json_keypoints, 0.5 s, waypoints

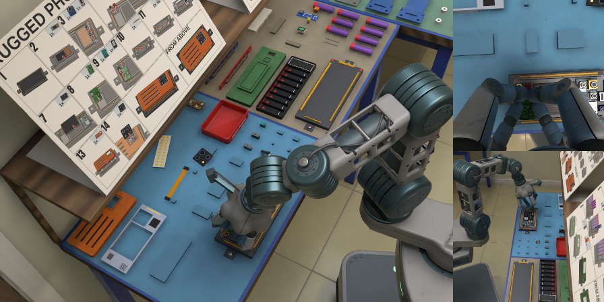R 544 28 56, 30 -16 -94, -92 -32 -24, 14, tips 0 -12 154, 11 0 153, 0 21 157, -25 0 158. Base. Camera 434 551 1061, 12 -58 -81, -99 -10 -8
{"arm": {"points": [507.4, 46.8, 169.3, 559.3, 33.2, 60.6, 528.1, 22.5, 52.4], "thumb": [0.0, -12.3, 154.0], "index": [10.7, 0.0, 152.9], "middle": [0.0, 20.7, 157.0], "ring": [-24.7, 0.0, 158.2]}, "base": [0.0, 0.0, 0.000]}

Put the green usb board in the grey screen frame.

{"arm": {"points": [505.8, 54.8, 165.3, 551.6, 38.9, 55.0, 532.9, 32.6, 50.1], "thumb": [0.0, -12.0, 153.8], "index": [9.2, 0.0, 152.1], "middle": [0.0, 8.9, 152.1], "ring": [-10.4, 0.0, 151.9]}}
